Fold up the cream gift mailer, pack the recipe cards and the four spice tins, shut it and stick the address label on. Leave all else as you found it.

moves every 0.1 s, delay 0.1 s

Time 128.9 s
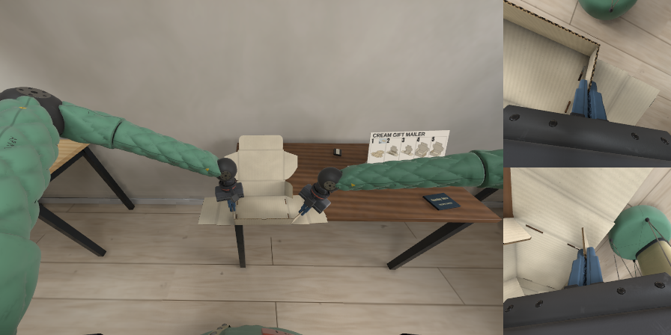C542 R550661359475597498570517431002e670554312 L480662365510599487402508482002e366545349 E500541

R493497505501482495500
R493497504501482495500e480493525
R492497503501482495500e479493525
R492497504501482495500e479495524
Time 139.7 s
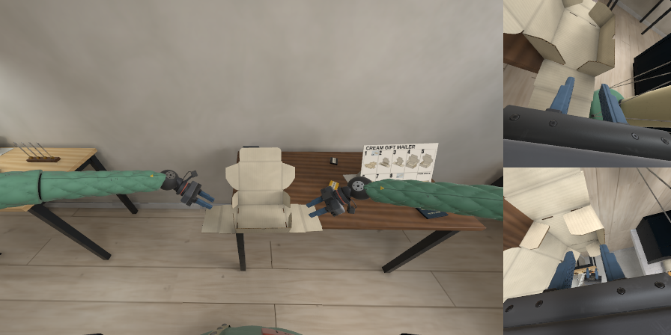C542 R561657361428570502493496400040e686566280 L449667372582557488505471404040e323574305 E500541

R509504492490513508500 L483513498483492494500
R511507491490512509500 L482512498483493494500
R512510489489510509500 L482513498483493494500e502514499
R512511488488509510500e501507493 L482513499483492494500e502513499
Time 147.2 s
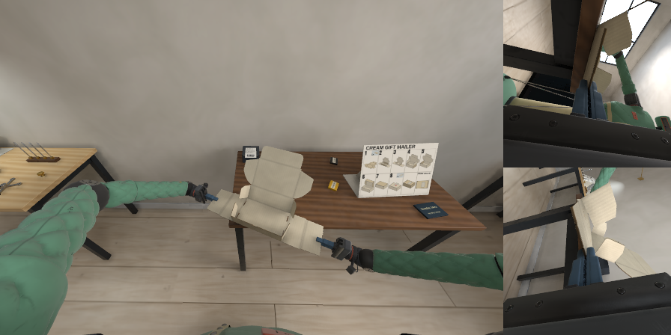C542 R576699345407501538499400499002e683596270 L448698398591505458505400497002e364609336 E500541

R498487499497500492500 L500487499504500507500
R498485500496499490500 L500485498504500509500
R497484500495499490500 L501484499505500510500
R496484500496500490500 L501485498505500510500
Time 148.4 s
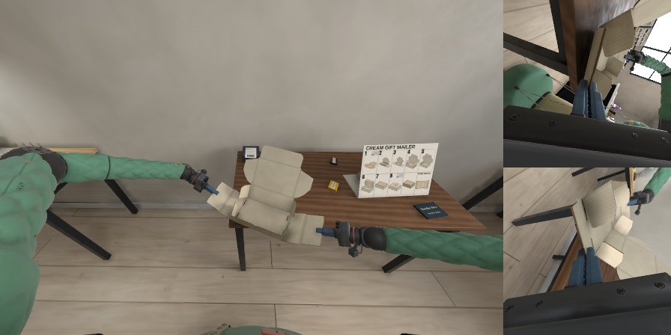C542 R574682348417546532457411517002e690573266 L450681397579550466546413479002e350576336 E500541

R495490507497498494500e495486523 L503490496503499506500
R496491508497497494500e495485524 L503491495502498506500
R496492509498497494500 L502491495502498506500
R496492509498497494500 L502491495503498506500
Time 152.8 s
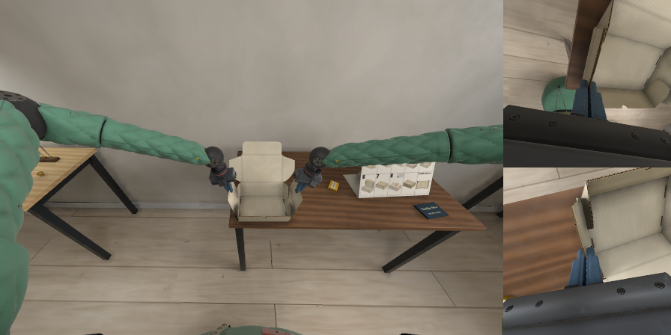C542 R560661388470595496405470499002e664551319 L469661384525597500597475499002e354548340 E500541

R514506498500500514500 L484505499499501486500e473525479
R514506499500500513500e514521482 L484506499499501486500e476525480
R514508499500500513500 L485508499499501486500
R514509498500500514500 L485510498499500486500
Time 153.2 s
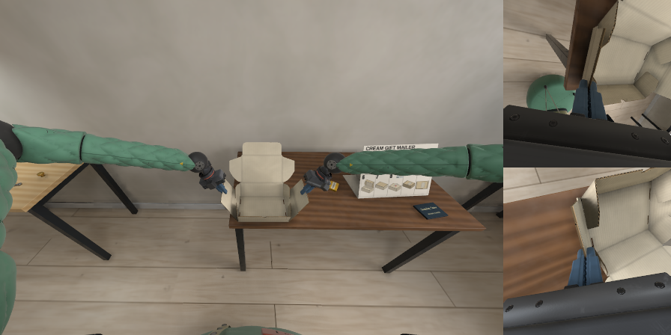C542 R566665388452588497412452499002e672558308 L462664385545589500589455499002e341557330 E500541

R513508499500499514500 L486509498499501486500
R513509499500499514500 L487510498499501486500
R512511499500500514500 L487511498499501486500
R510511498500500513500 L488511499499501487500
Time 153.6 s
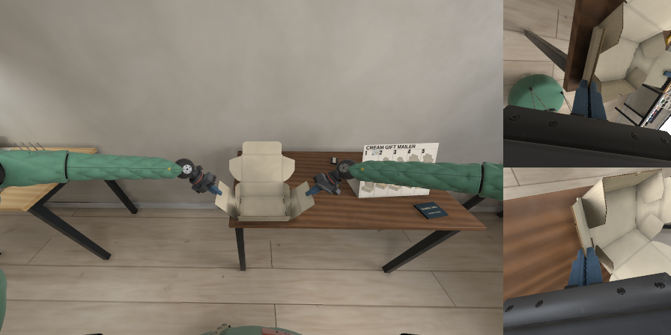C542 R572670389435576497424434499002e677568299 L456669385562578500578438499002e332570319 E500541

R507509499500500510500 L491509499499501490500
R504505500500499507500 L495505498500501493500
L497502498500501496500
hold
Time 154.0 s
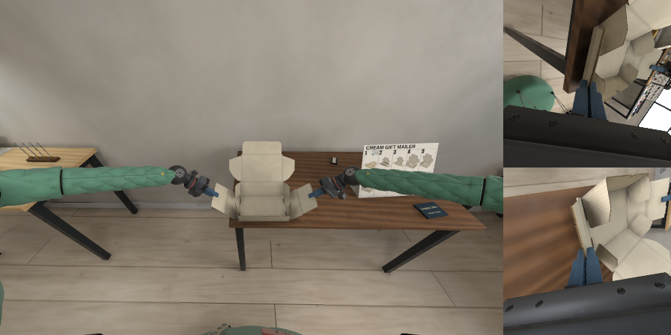C542 R575673389426568497432426499002e678574296 L453672385570571500571430499002e329578312 E500541

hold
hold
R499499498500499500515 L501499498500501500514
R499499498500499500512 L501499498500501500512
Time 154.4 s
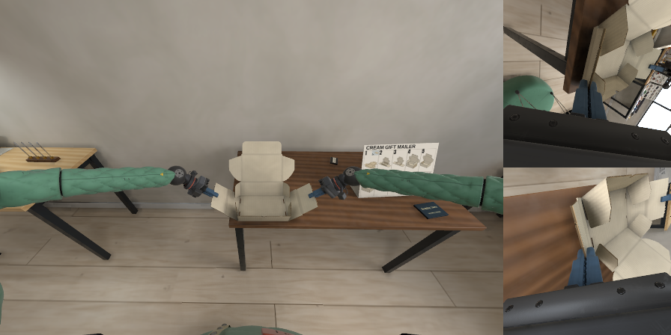C542 R575673389427568497432427499006e679574296 L453672385570571500571430499002e329578312 E500541

hold
hold
hold
hold
R503495500 L495496499
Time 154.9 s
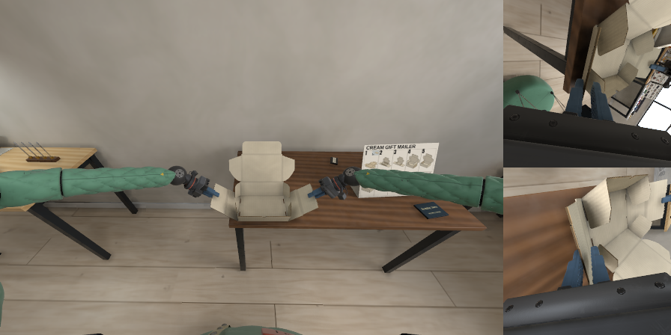C542 R575673389427568496432427498014e678574296 L453672385570571500571430499014e329578312 E500541

R508492500500500501500 L491492499500500499500
R512489500 L488489499
R513488500 L487489498500500499500
R510490499500500501500 L488491499
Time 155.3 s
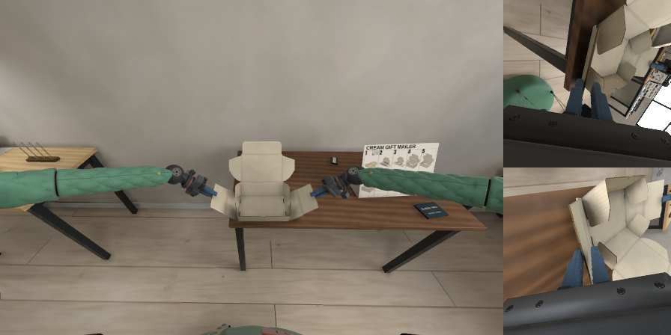C542 R579670389426567496433426498014e680573292 L449669385571570500570429499014e326577309 E500541

R507493499 L492494499
L497496500
hold
hold
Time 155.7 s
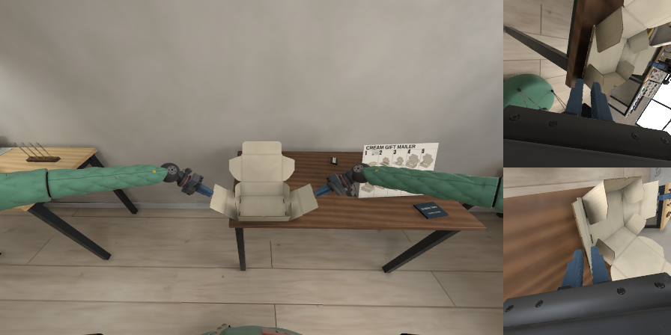C542 R582668389425566496434425498014e681572291 L447667385571570500570429499014e325577308 E500541

L499499499
hold
hold
R499498498 L499498498
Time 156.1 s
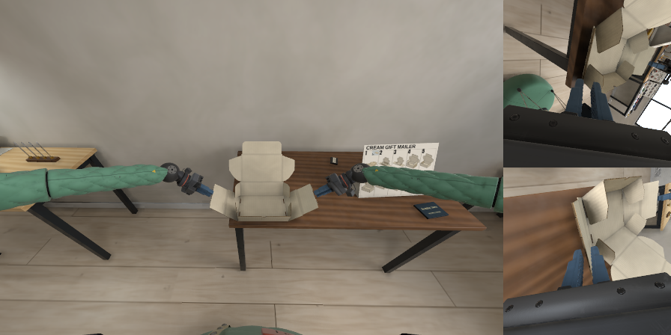C542 R581668389425566496434425498014e681572291 L447667385571570500570429499014e325576307 E500541

hold
hold
R500498499
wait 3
Le503512500
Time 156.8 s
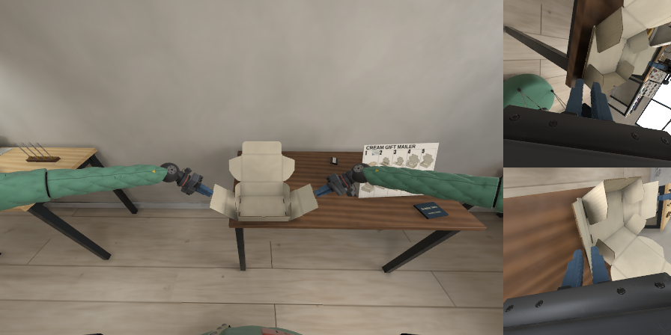C542 R582668389425566496434425498014e681572291 L446667385571570500570429499014e325576307 E500541

Le502519497
Le502522496
Le502522496
Le503521496
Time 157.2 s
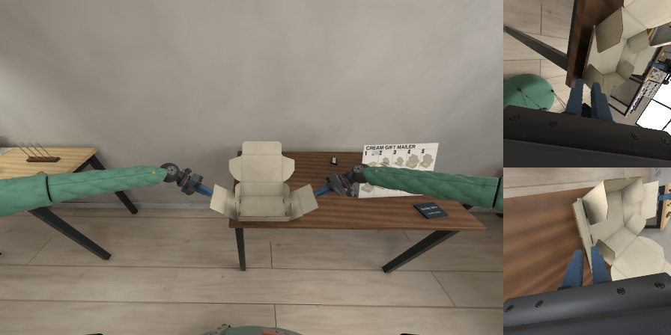C542 R582668389425566496434425498014e681572291 L446667385571570499570429499014e324584304 E500541

Le504521496
Le504521496
L500499499500500499500e504522496
Le504522496
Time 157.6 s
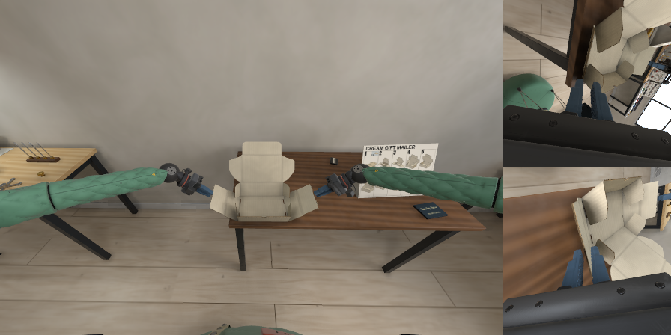C542 R581669389425566496434425498014e681573291 L446668385571570499570429499014e324592300 E500541

Le505521496
Le506522496
Le506522496
Le506523496
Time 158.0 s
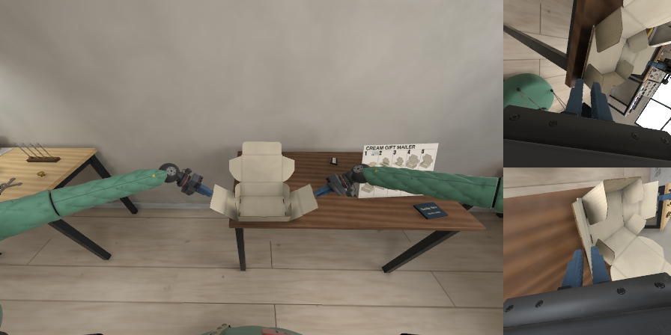C542 R581668389425566496434425498014e681573291 L446668385572570499570428499014e325600296 E500541

Le507521497
hold
hold
hold
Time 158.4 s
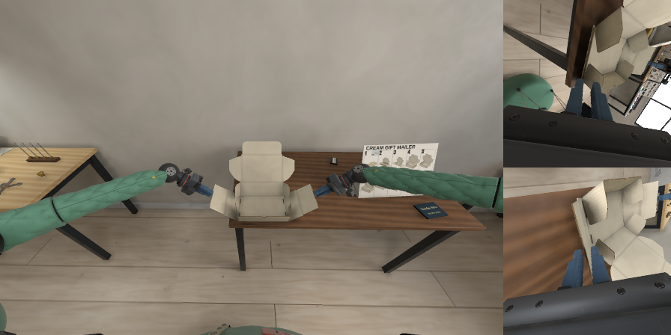C542 R582668389425566496434425498014e681573291 L446668385572570499570428499014e326604294 E500541

hold
hold
R499498499e497507504
Re498513501
Re498516500
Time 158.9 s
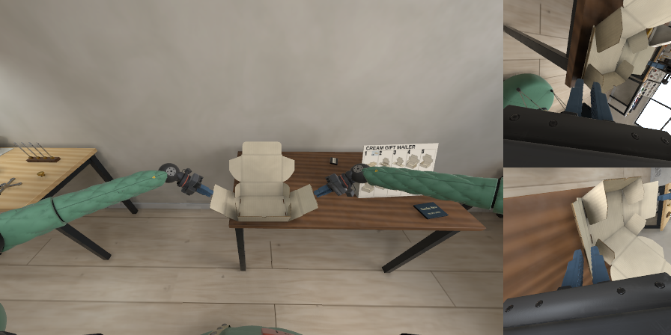C542 R581668389425567496433425498014e681574290 L446668385572570499570428499014e326604294 E500541

Re498517499
Re497517499
Re497517499
Re497517499
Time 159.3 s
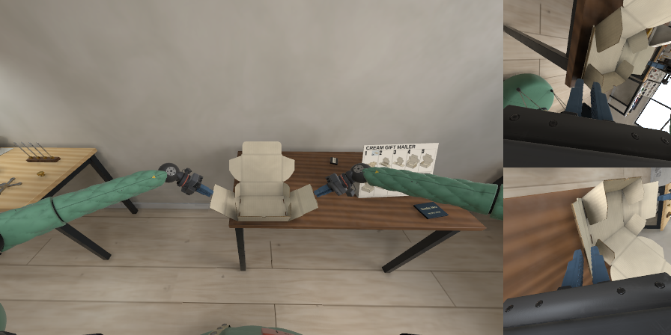C542 R581668389425567496433425498014e681580287 L446668385572570499570428499014e326604294 E500541

Re497518499
Re496518499
Re496518499
Re496518499
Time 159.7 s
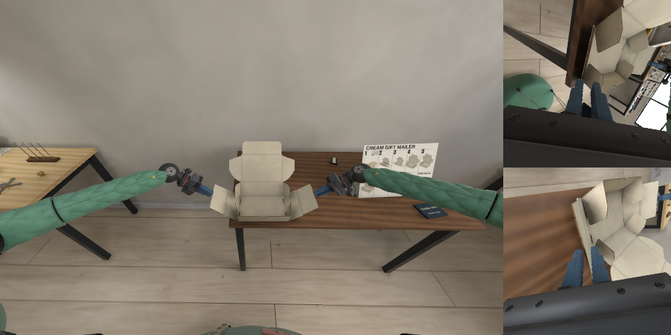C542 R581668389425567496433425498014e681587285 L446668385572570499570428499014e326604294 E500541

Re496519499
Re495518499
Re495518499
Re495519499
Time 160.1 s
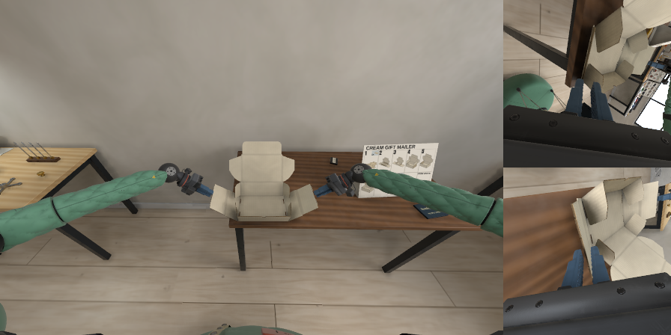C542 R581668389425567496434425498014e681593282 L446668385572570499570428499014e326604294 E500541

Re494520499
Re494520498
Re493521498
Re493520499
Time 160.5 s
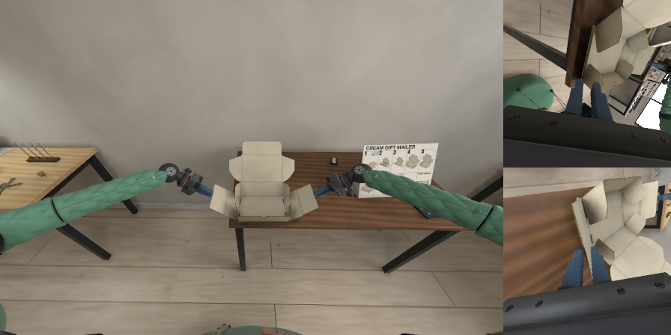C542 R581668389425567496433425498014e680600279 L446668385572570499570428499014e326604294 E500541

hold
hold
hold
R500499498 L499499498
R503502495500500502500 L497502495500500498500
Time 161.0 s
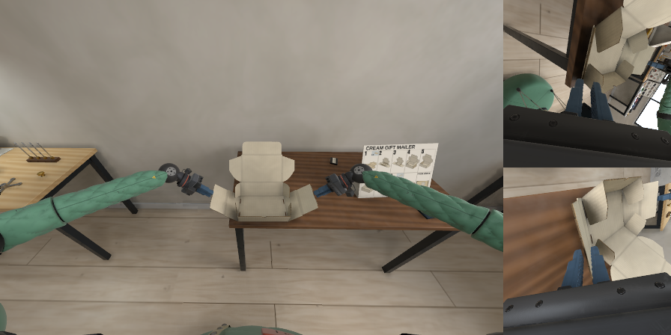C542 R581669389425566496434425498014e679602278 L446668385572570499570428499014e326604294 E500541

R506505492500500504500 L494505492500500496500
R508507489500500505500 L492508491500500495500
R508508487500500506500 L490509489500500494500
R509510486500500507500 L489510487500500493500
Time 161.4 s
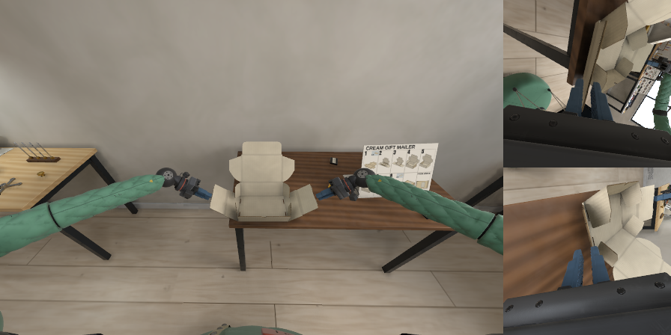C542 R584672385421561496439421498014e680602274 L444672382576564499564424499014e324606289 E500541

R508510486500500508500 L490511487500500492500
R500510492500500509500 L500512492500500490500
R490511498500500511500 L509512497500500489500
R485509501500500511500 L515509500500500489500
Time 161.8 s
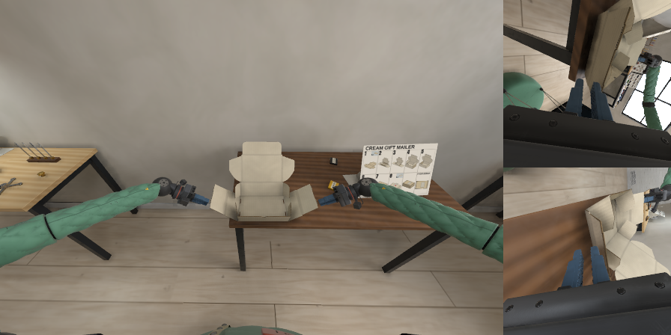C541 R585678382413549496451413499014e680607271 L444677379585553499553415499014e325613285 E500541

R483505500500500509500 L515505501500499491500
R484498499500500508500 L515498499501500492500
R483492498500500507506 L514492498501500493506
R484488498500500505500 L515489498500500495500
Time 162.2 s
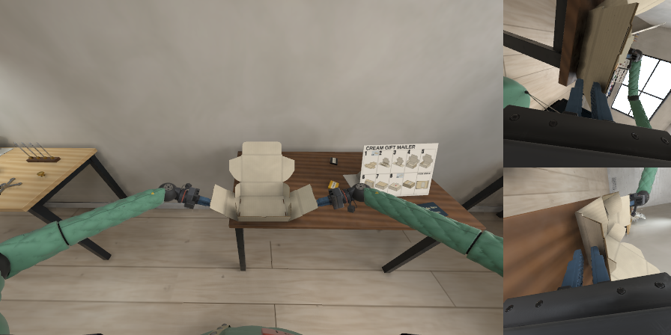C542 R577678382408538496462408499015e676614271 L450678378591542499542409499014e328619284 E500541

R483488499500500503512 L516489498500500497513
R484490499 L516491498
R485492499500501500512 L515493499500500499512
R485494499 L515494499500500500500
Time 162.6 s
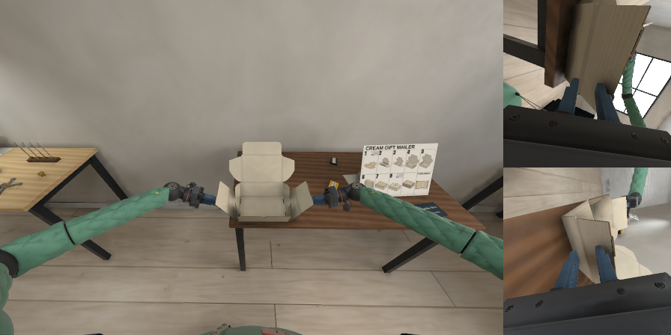C541 R571675382407536496464407499039e676615272 L457675378592540499540408499039e330621286 E500541

R483495498500500500511 L516494499500500501511
R483496498501500499500 L517495499
R483498498501500498508 L518497499500500501509
R484499498500500498500 L517499498500500502500
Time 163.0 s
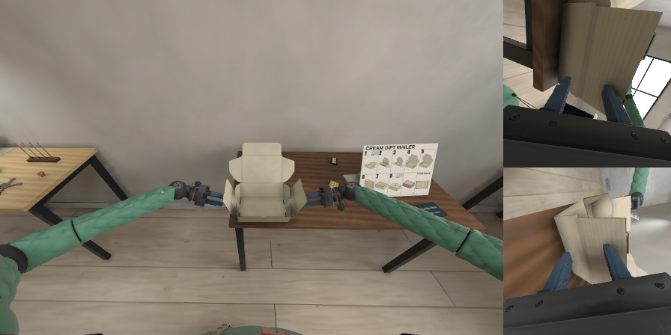C541 R564674382407537497463407498058e674616274 L465673378591541499541409499059e332622290 E500541

R484500499500500498510 L515500498500500503509
R484500499500500497500 L514500499500500503500
R483500499500500496507 L514500499500500504507
R484500499500500495500 L514500499500500505500
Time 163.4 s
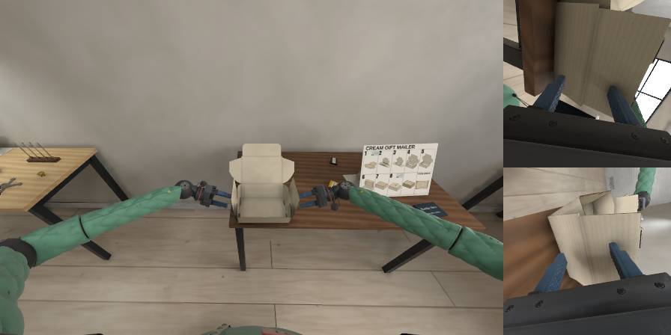C541 R557674382409541497459409499075e673617277 L471674378589545499545411499075e335622294 E500541

R485500499500500494500 L514499499500500506500
R485498499500500494500 L514498499501500506500
R484497498500500493500 L514497499501500506500
R486497499500500493500 L513498499500500506500
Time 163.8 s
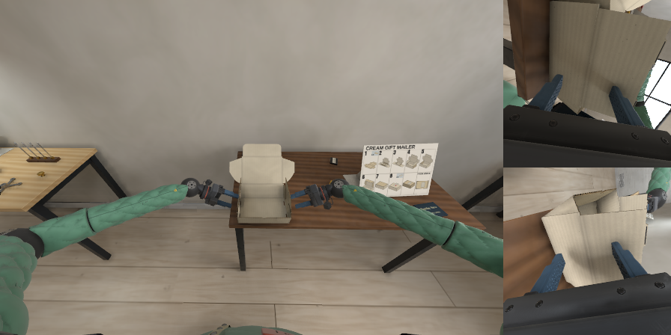C542 R551674382413549496451413499075e672615282 L477673378585552499552415499075e337619300 E500541

R487498500501500494500 L513499499500500506500
R487500499500500494500 L512501499500500507500
R488501499500500493500 L511501499500500507500
R492500499 L507500499
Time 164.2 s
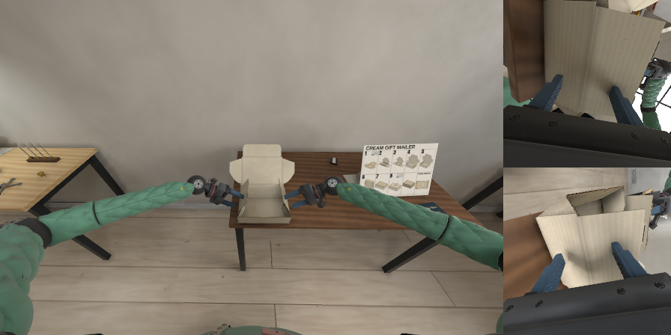C542 R546674382418557496443418499075e670614286 L482674378580560499560420499075e339616307 E500541

hold
hold
hold
hold
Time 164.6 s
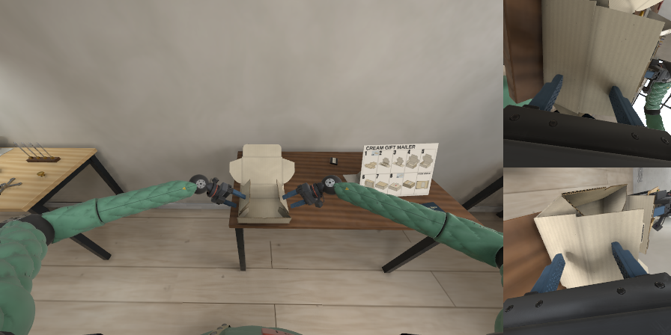C542 R545674382418558496442418499075e670614287 L483674378579561499561421499075e340616308 E500541

R499499499500500500496 L500499499500500500496
R499500499
R499501499500500499491 L500501500500500501491
R499503499 L500503500
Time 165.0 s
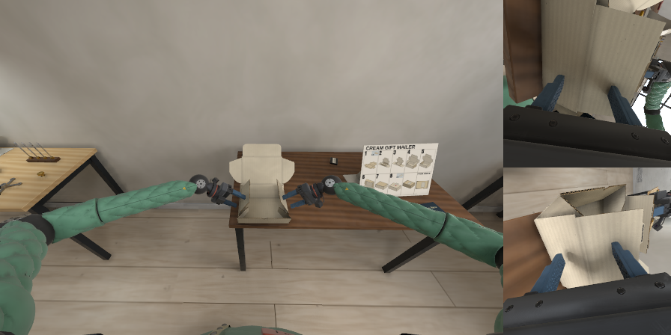C542 R545675382419558496442418499066e670614287 L483674378579561499561421499066e340616308 E500541

R499504499500500499496 L500503499500500501496
R499504498500500499500 L500503498
R499503498500500498495 L500504498500500502495
R498503499500500496500 L500504499501500504500
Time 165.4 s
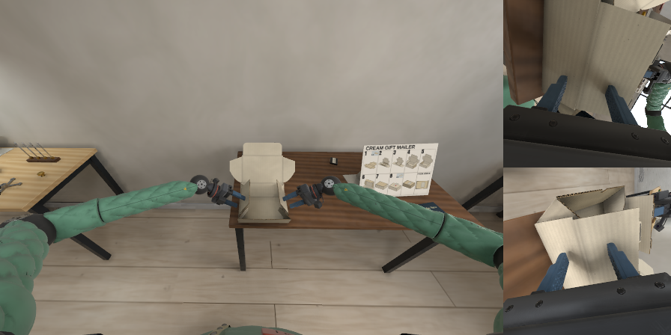C542 R545676382419559497441419499058e670614288 L483676378578562499562422499057e340616309 E500541

R498504499500500494496 L500504499501500506496
R498504499500500492500 L501504499500500508500
R498503499500500491500 L501504499500500509500
R498502499500500493500 L501503499500500507500
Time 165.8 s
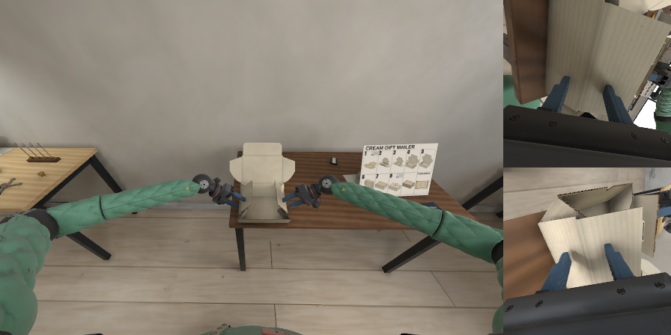C541 R545677382425566497434425499054e669612291 L483677378572569499569428499054e342613312 E500541

hold
hold
hold
R500500499500500503500 L499500499500500496500
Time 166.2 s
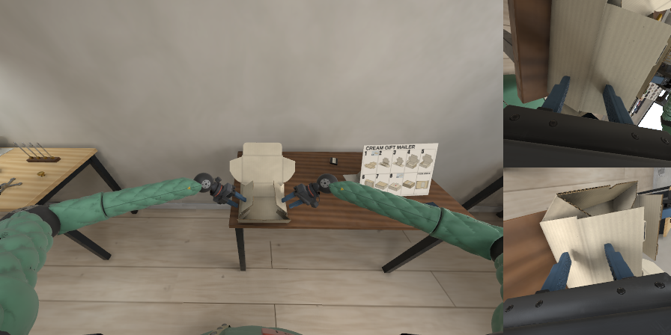C542 R545677382427568497432427499054e669612291 L484677378570571499571430499054e342612313 E500541

R500500499500500508500 L498499499500500492500
R501499499499500512500 L498499499500500488500
R501498499500500515500 L497499499500500485500
R502498499500500516500 L497498499500500484500
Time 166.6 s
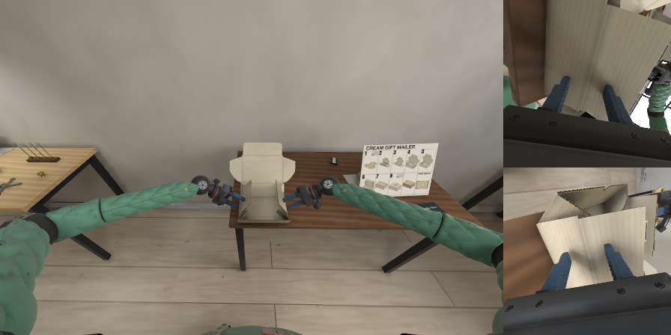C542 R545677382416555496445416499054e669616286 L483677378581558499558419499053e341619306 E500541

R502499499500500516500 L497498499500499484500
R502498499500500516500 L497498499500499484500
R502498499500501517506 L496498499500500483507
R502497500500501516500 L496497499500500484500
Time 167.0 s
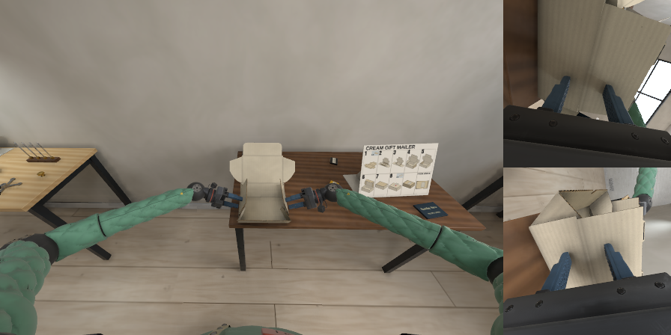C542 R546678382406533496467406499054e667625279 L482677378593538499538407499059e342630296 E500541

R502496499500500514516 L497497499500499485511
R501494499500500512500 L497496499500499488500
R500494499500500509510 L498495499500500490510
R499493499500500506500 L499494499501500493500
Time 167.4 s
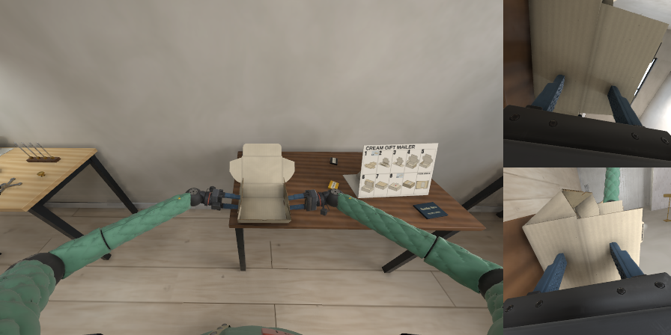C541 R546677382401516496484401499080e663633275 L481676378598520499520402499080e345640289 E500541

R500493500500500504510 L500494499500500496510
R500493499500500503500 L499493499500500498500
R499494499500500502510 L500493499500500498510
R498494499 L500493499e502500505
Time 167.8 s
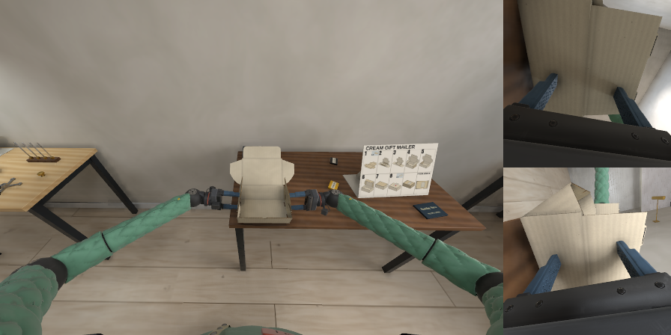C541 R546674382401511496489401499100e663634274 L481674378599516499516401499100e346642287 E500541

R498493499 L501494499
L501495499
R499497499
hold
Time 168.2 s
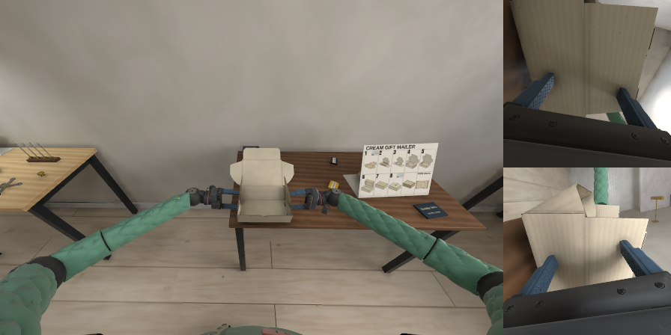C542 R546673382401511496489401499100e663633275 L482672378599515499515401499100e345641288 E500541

L500499499
hold
R498499499501500497500 L501499499500500503500
R497499499501500494500 L503499499500500506500
R496499499500501491500 L504499499501500509500
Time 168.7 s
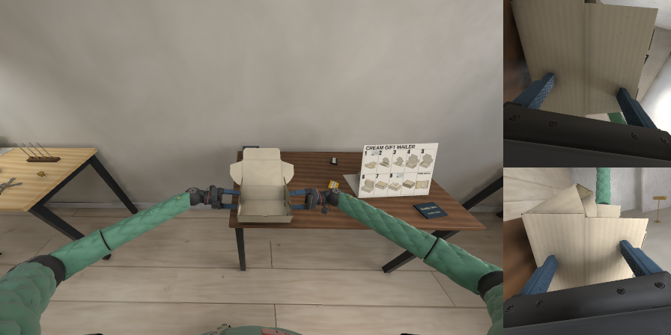C541 R546673382401515496485401498100e664632276 L482672378598519499519402499100e344638290 E500541

R495501499500501489500 L504501499500500511500
R495502499500500488500 L504501500500500512500
R495502499500500487495 L504502500500500513494
R494502499500500486500 L504502499500500514500
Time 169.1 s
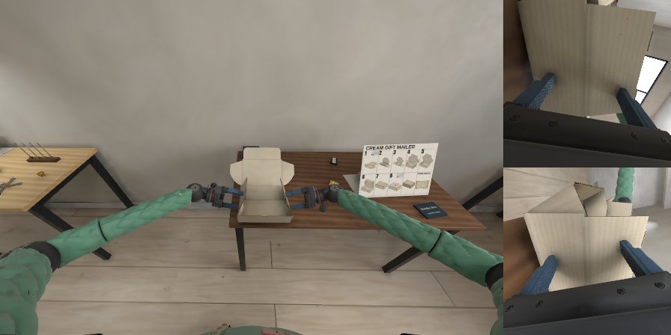C541 R544673382405532497468405499100e667624280 L484673378593536499536407499100e342629298 E500541

R494501499500500486500 L504501498500500514500
R495502499500500487500 L503502499501500513500
R496503499500500487494 L503502499501500512495
R495503498500500486500 L504503499500500514500
